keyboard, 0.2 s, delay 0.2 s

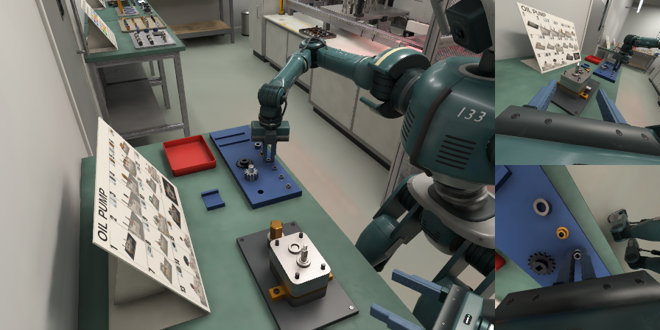R 56 594 886, -2 100 1, 100 2 1, 12. L 222 493 333, -75 13 65, 66 1 75, 75. Base. Camera 631, -1 57 82, 100 2 0

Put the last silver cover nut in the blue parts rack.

R> z15
